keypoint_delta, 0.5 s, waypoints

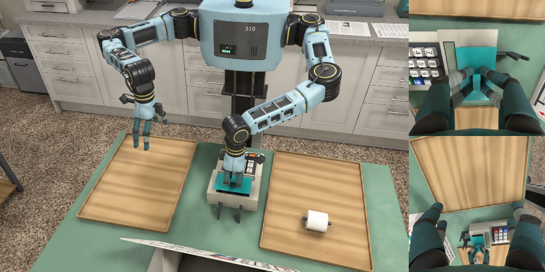R -199 673 799, 0 100 0, 37 0 93, 112, tips 19 -66 131, 19 66 131, -19 66 131, -19 -66 131. L 67 808 700, 0 100 0, -24 0 -97, 7, tips 19 11 131, 19 -12 130, -19 -13 131, -19 13 131. Base. Camera 909, -2 66 75, 100 4 0

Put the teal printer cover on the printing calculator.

R500500500500500500500500500t500500500i500500500m500500500r500500500 L500507499502500507498500494t500498499i500505498m500507497r500493497 B500500500
